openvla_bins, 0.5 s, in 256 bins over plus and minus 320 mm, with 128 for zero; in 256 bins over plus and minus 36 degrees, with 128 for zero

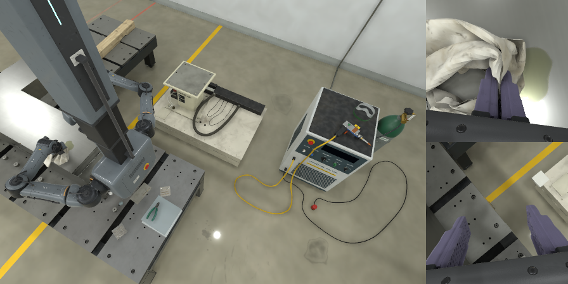R -850 -403 1835, -34 5 94, 84 -43 33, 75. L -1084 52 1633, -41 9 91, 74 -54 39, 7. Base. Camera 1944, 6 -52 -85

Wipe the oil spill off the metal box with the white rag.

128 128 128 128 128 128 203 148 113 144 128 128 128 11 128 128 128
